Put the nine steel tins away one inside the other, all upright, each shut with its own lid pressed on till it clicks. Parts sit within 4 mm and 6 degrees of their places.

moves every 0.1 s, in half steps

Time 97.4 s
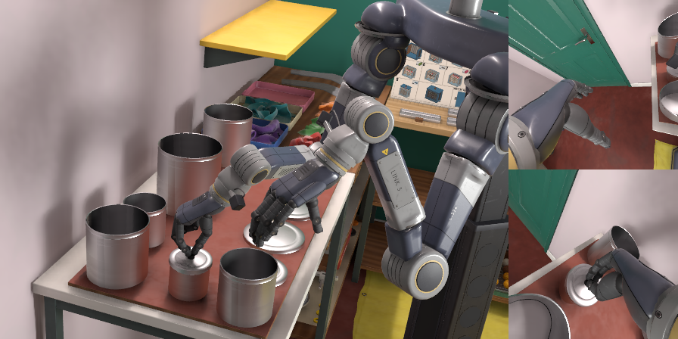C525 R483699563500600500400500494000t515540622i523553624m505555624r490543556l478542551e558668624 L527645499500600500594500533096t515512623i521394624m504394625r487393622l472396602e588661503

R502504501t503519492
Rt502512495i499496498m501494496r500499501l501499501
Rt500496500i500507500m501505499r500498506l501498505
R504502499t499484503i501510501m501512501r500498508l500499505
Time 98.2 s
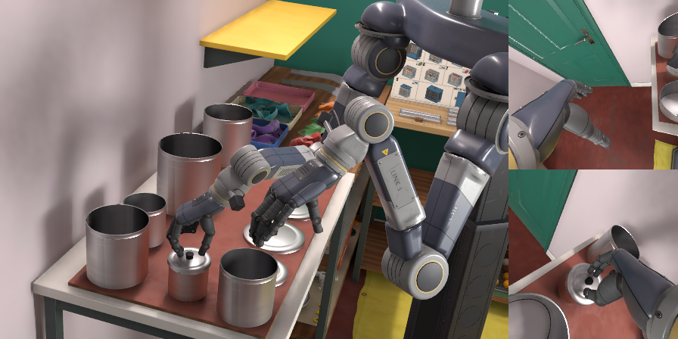C525 R483699564500600500400500494032t515523624i524570625m506570625r490540565l478540557e559668624 L527645499500600500594500533096t515512623i521394624m504394625r487393622l472396602e588661503

Rt500501500r500500501
R503496499i500499500l501500501
R503490499
R501482498
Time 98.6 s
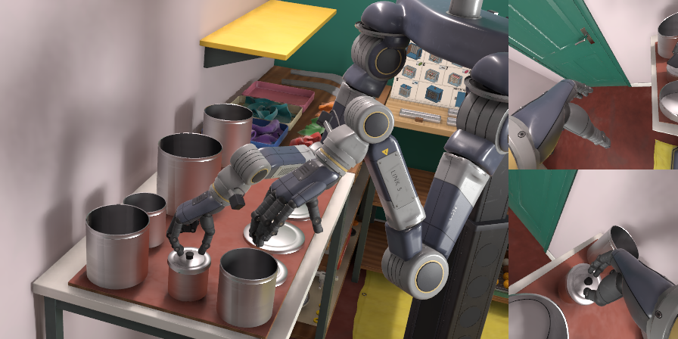C525 R483698564500600500400500494030t515524624i524569625m506570625r490540566l479540559e558668624 L527645499500600500594500533096t515512623i521394624m504394625r487393622l472396602e588661503

R503480499l500499501
R503482499
R503486499
R503492499
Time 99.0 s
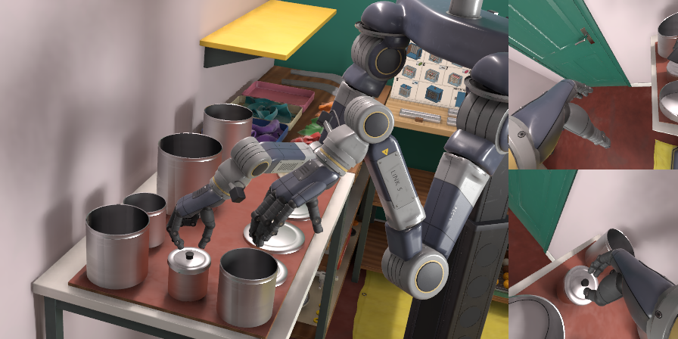C525 R482694564500600500400500494030t515524624i524569625m506570625r490540566l479539560e557668623 L527645499500600500594500533096t515512623i521394624m504394625r487393622l472396602e588661503

hold
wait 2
Rt500496501i499506502m500496498
Rt500485502i497518503m499483486
Rt500473501i495525501m499474467
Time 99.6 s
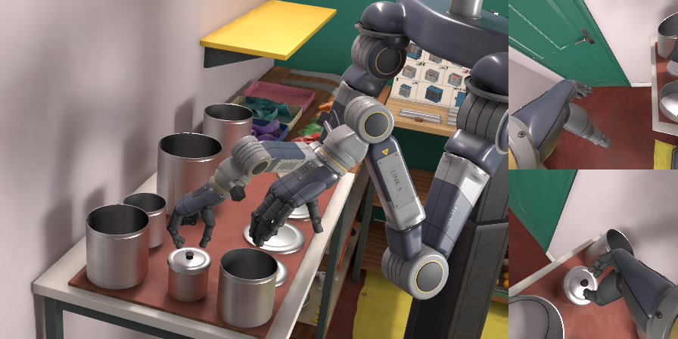C525 R482694564500600500400500494035t515519625i523576627m506563621r490540566l479539560e557668623 L527645499500600500594500533096t515512623i521394624m504394625r487393622l472396602e588661503

Rt500470498i493527497m500481461
Rt500478497i494520496m501492469
Rm501499481
hold
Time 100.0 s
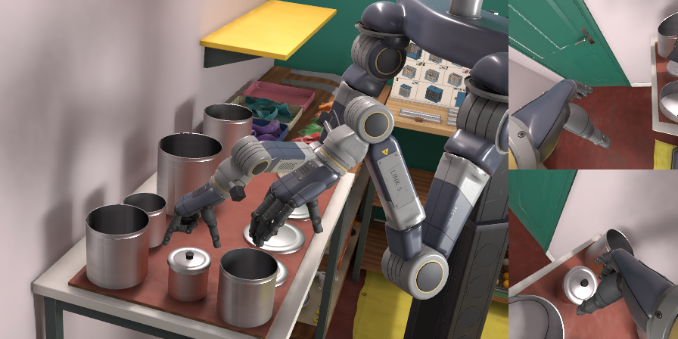C525 R482694564500600500400500494070t515490624i516605624m506544579r490540566l479539560e557668623 L527645499500600500594500533096t515512623i521394624m504394625r487393622l472396602e588661503

hold
Rm500500498
Rt500509501i499495501m500500499
Rt500515501i499488502
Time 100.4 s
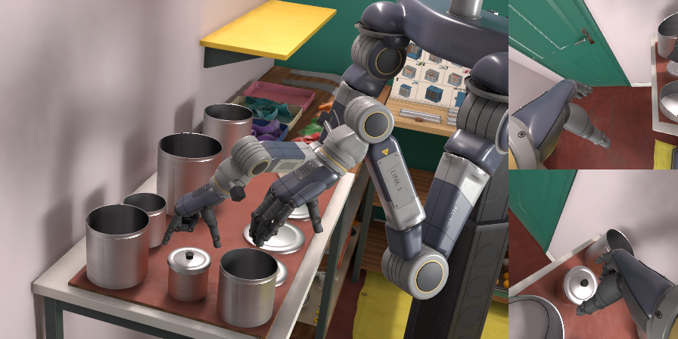C525 R482694564500600500400500494064t515493624i515603624m506544574r490540566l479539560e557668623 L527645499500600500594500533096t515512623i521394624m504394625r487393622l472396602e588661503

R503502499t500515498i500485501
R501506503t500511494i500486495
R499510504t500511487i500488489
R499512502t501510485i501489483
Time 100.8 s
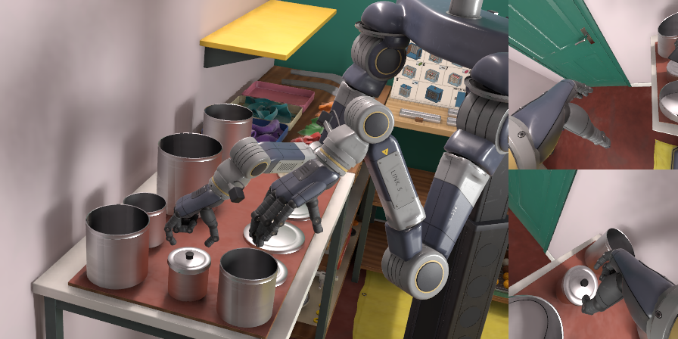C525 R482695564500600500400500494040t515509618i515585620m506544574r490540566l479539560e557668624 L527645499500600500594500533096t515512623i521394624m504394625r487393622l472396602e588661503

R503512499t501512488i501490487
R503510499t502512493i502490493
R503508499t500505499i500500501
Rt500504499i501495499m500500499r500500499l500500499
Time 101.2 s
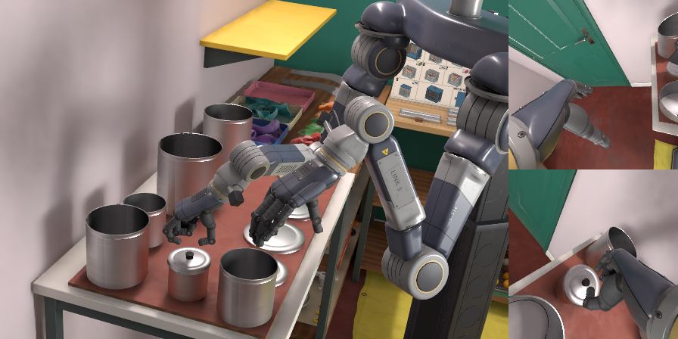C525 R482697564500600500400500494022t517522607i516574609m506544574r490540566l479539560e558668624 L527645499500600500594500533096t515512623i521394624m504394625r487393622l472396602e588661503

Rt500499500i501496500m500499500r500500499l501500500
Rt501501500i501494499m500500501r500500499
Rm500500501r500500501l500500501
Rt500503499i500496499m500500499r500500499l500501500
R503502499t500500499i499500500m500500499r500500501l500501500
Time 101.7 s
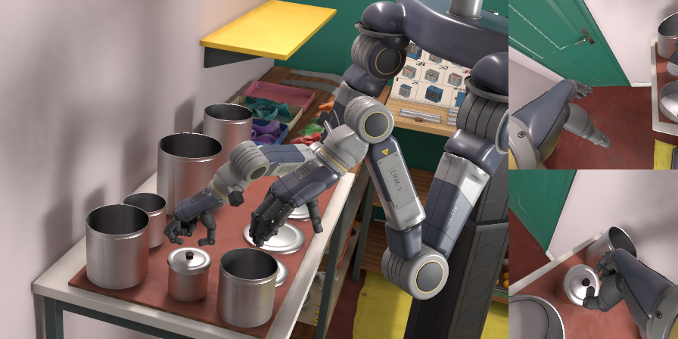C525 R482697564500600500400500494017t517524607i517568608m506543574r490540566l479539560e558668624 L527645499500600500594500533096t515512623i521394624m504394625r487393622l472396602e588661503

R503508499500498500500t500501499i500498499r500500499
R503514499t500501500i500501500m500500501r500500501
R503516499l500499500
R503518499
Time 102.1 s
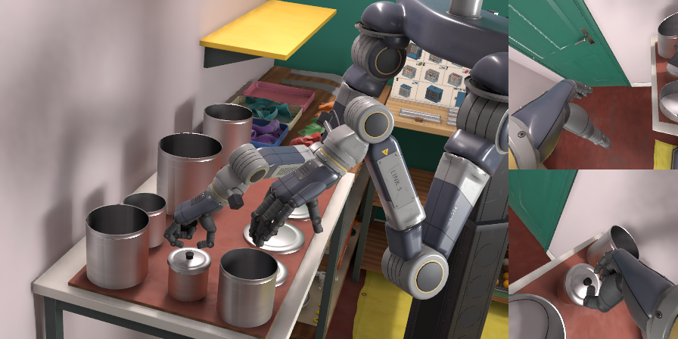C525 R482700564500600500400500493015t517525606i517568607m506543574r490540566l479540560e559668624 L527645499500600500594500533096t515512623i521394624m504394625r487393622l472396602e588661503

R503518499
R503516499
R503514499
R503512499
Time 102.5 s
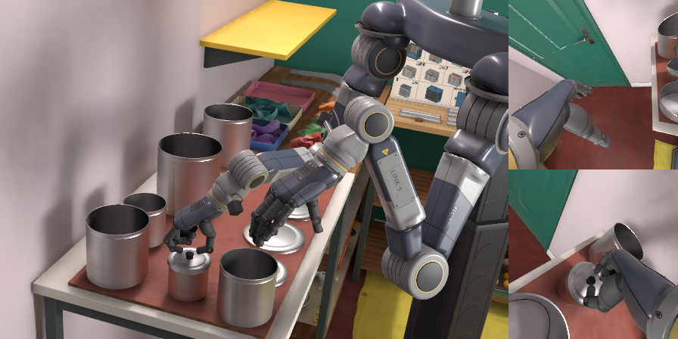C525 R482703564500600500400500493015t517525606i517568607m506543575r490540566l479539560e560669624 L527645499500600500594500533096t515512623i521394624m504394625r487393622l472396602e588661503

R503510499
R503508499
R503506499
hold
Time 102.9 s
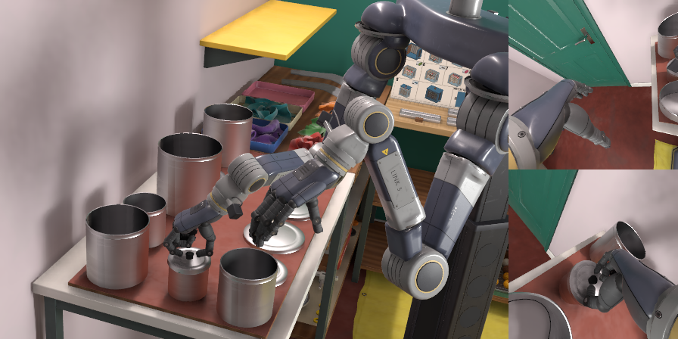C525 R482705564500600500400500493015t517525606i517568607m506543575r490540566l479539560e560669624 L527645499500600500594500533096t515512623i521394624m504394625r487393622l472396602e588661503

hold
hold
Rt500504500i500496500
hold
Rt500504500i500495500
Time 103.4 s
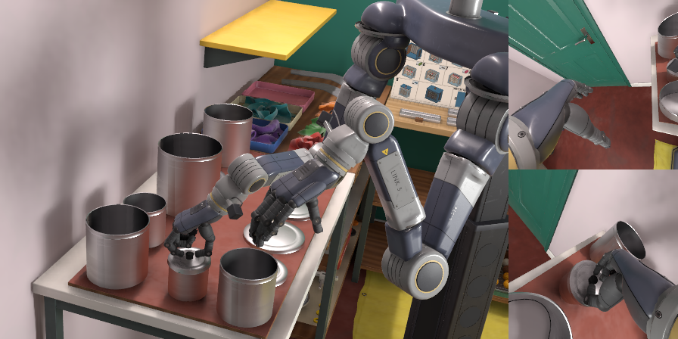C525 R482705564500600500400500493010t517529606i518565607m506543575r490540566l479539560e560669624 L527645499500600500594500533096t515512623i521394624m504394625r487393622l472396602e588661503

Rt500503500i500495500
hold
Rt500502500i500495500
Rt500499500i500499500
Rt501504498i501495497m500500498r500500498l500500499
Rt501510495i502489494m500500497r500500497l501500497
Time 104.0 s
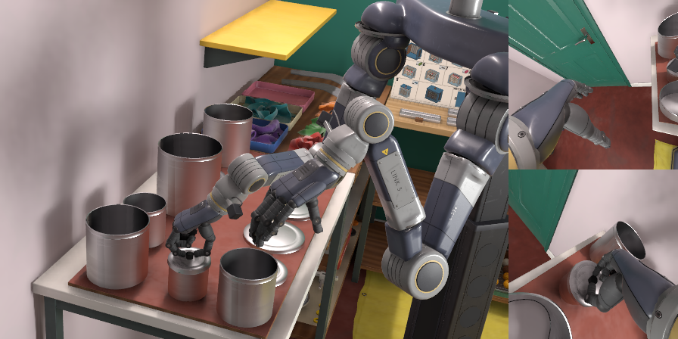C525 R482705564500600500400500493006t517531606i518561608m506543574r490540566l479539559e560669624 L527645499500600500594500533096t515512623i521394624m504394625r487393622l472396602e588661503

Rt502515493i503486492m500500497
Rm500500497r500500497l501501497
Rt502515493i503485492m500500497r500500497l501500497
R504500499m500500497
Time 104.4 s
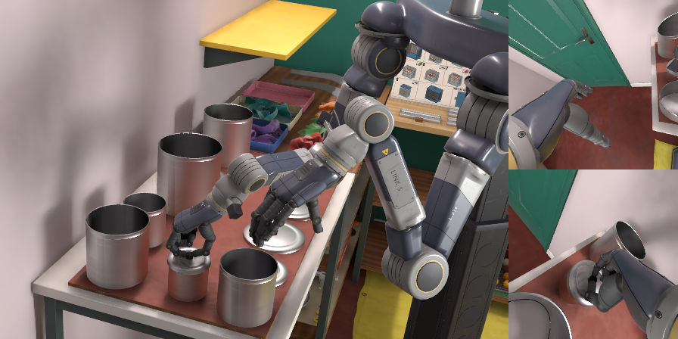C525 R482705564500600500400500494003t518533605i519560607m506543570r490540562l479539556e560669624 L527644499500600500594500533096t515512623i521394624m504394625r487393622l472396602e588661503

Rt501514493m500500497r500500497l500500498
R502498501i503484491m500500497l500500498
R502496501
R503494499m500500497r500501497l500501498
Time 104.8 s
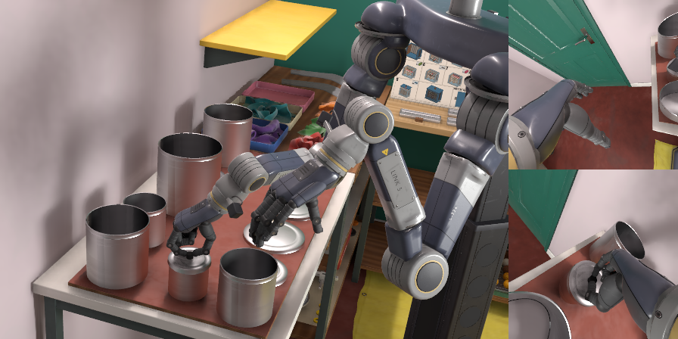C525 R482704564500600500400500493003t518533606i520559608m506543566r490540559l479539553e560669624 L527645499500600500594500533096t515512623i521394624m504394625r487393622l472396602e588661503

R503494499
R501492498
R503492499t502517490i501484490m500501498r500501499l500501499
R503490499
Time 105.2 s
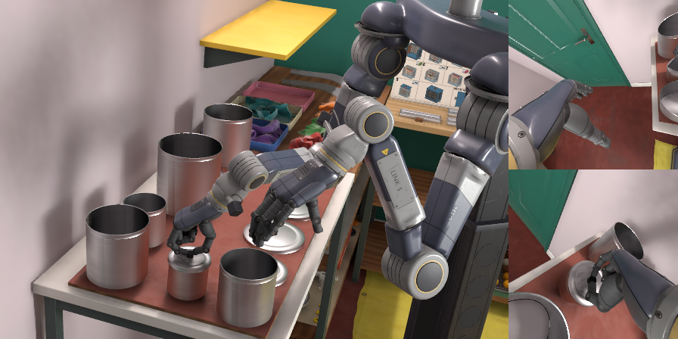C525 R482703564500600500400500494002t517533607i520558608m506544564r490541557l479540551e560669624 L527645499500600500594500533096t515512623i521394624m504394625r487393622l472396602e588661503

R503492499t502516491i501485492m500501499r499501499
R503494499t503513493i501488494r499502500l500501500
R503494499t503510494i501491495m500500502r500501501l500500501
R503496499t502506496i500494497m500500503r500500502l500500502
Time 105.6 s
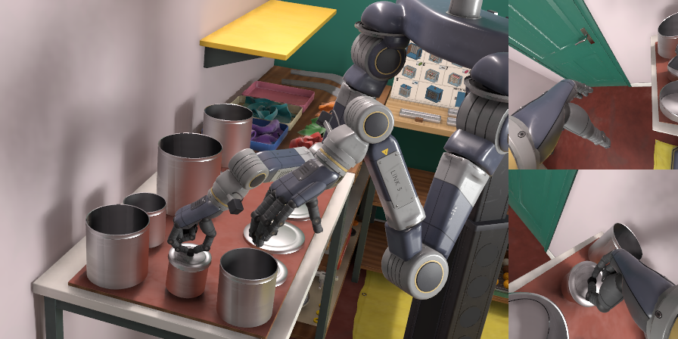C525 R482702564500600500400500493003t517533608i518558608m506545563r490543557l478541551e560669624 L527645499500600500594500533096t515512623i521394624m504394625r487393622l472396602e588661503

Rt502505496i501496498m500499504r500499503l501499503
hold
Rm500500503r500499503l501499503
hold
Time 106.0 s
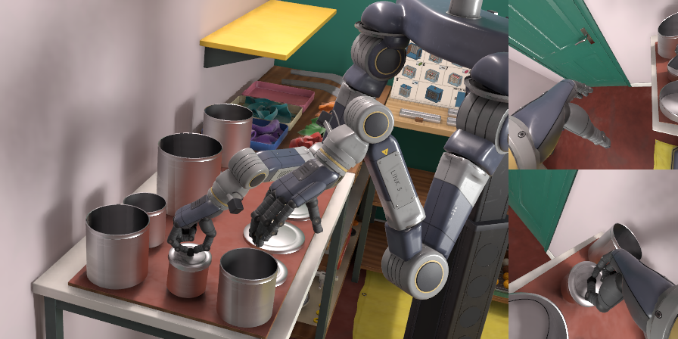C525 R482702564500600500400500493003t518533607i519558608m506544567r490541560l479540554e560669624 L527645499500600500594500533096t515512623i521394624m504394625r487393622l472396602e588661503

hold
Rt500507496i500495497m500500501
hold
Rt500508496i501493497
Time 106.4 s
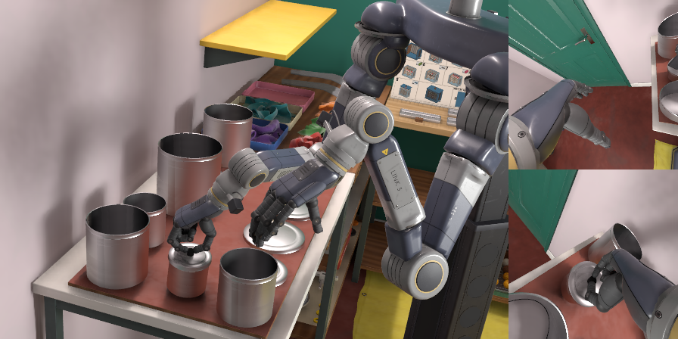C525 R482702564500600500400500493003t518533607i518558608m506544569r490541562l479540556e560669624 L527645499500600500594500533096t515512623i521394624m504394625r487393622l472396602e588661503

hold
Rt501509495i501492496m500500499r500500499l500500499
hold
Rt502511494i502491495r500501498
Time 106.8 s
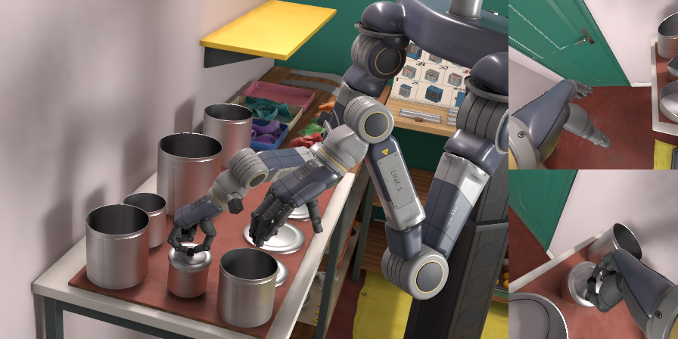C525 R482702564500600500400500493003t517533607i518558609m506544568r490541561l479540555e560669624 L527645499500600500594500533096t515512623i521394624m504394625r487393622l472396602e588661503

hold
Rt501512493i502490494m500500499l500501499
hold
Rt501513492i502489493m500500498r500500499l500501499
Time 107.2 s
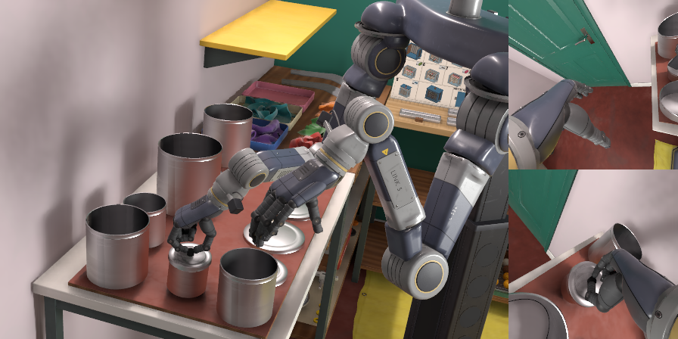C525 R482702564500600500400500493003t518533607i518558609m506544568r490542560l479540554e560669624 L527645499500600500594500533096t515512623i521394624m504394625r487393622l472396602e588661503

hold
Rt502514491i503488493r500500498l500500499
Rt501513492i502489494m500501499
Rt501512493i500491495r500500499
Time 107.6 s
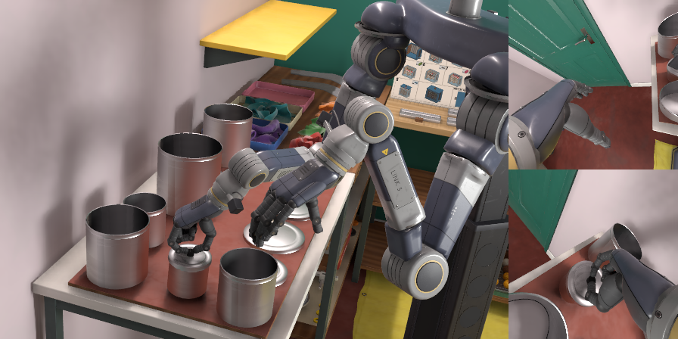C525 R482702564500600500400500493002t517533607i523557608m506544566r490542558l478541553e560669624 L527645499500600500594500533096t515512623i521394624m504394625r487393622l472396602e588661503

Rt502509495i497493496
Rt502505497i500496498m500499502r500500501l501500501
Rm500499503r500499503l501499502
hold
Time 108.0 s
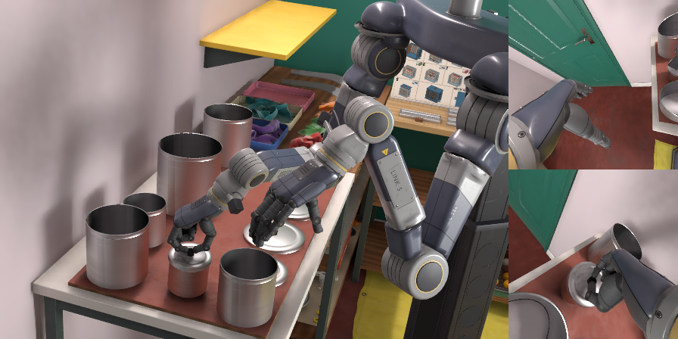C525 R482702564500600500400500493002t518533607i519558609m506544567r490541559l479541554e560669624 L527645499500600500594500533096t515512623i521394624m504394625r487393622l472396602e588661503

hold
Rm500500502r500500502l500500502
hold
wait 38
R504496501
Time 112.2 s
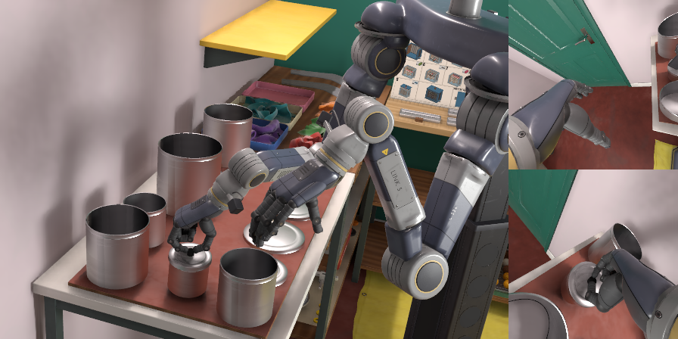C525 R482702564500600500400500493002t518533607i519558609m506544570r490541562l479540556e560669624 L527645499500600500594500533096t515512623i521394624m504394625r487393622l472396602e588661503

R503492503
R504486508498500499500
R505482510
R505476515499500497500
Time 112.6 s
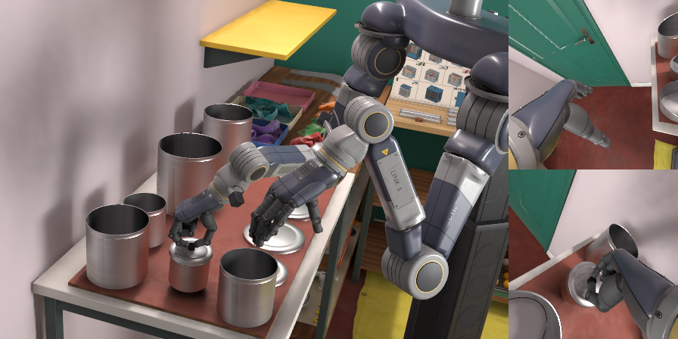C525 R482699566501600499400501493002t518533607i519558609m506544570r490541562l479540556e560669625 L527645499500600500594500533096t515512623i521394624m504394625r487393622l472396602e588661503

R506470519
R505466523
R504464529499500497500
R504460537
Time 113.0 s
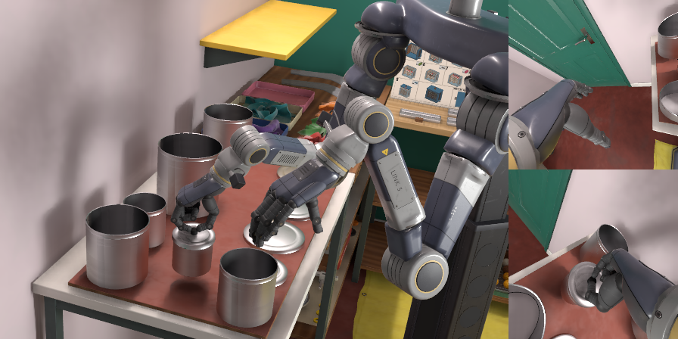C525 R483691572502600498400502493002t518533607i519558609m506544570r490541562l479540556e561669626 L527645499500600500594500533096t515512623i521394624m504394625r487393622l472396602e588661503

R502456541
R500458542498500499500
R496462545
R493464549
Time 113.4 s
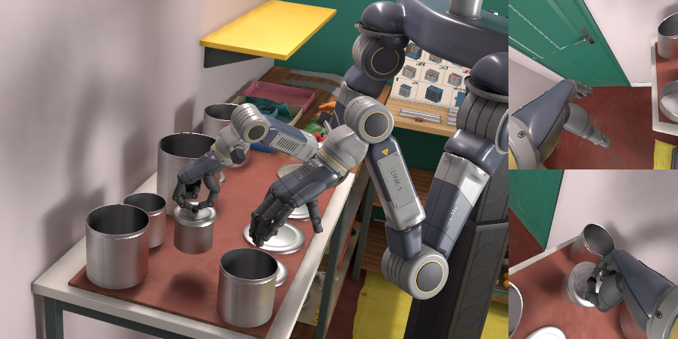C525 R482683582503600497400503493002t518533607i519558609m506544570r490541562l479540556e561669627 L527645499500600500594500533096t515512623i521394624m504394625r487393622l472396602e588661503

R491464550501500498500
R489466549499500497500
R485472548
R479476548
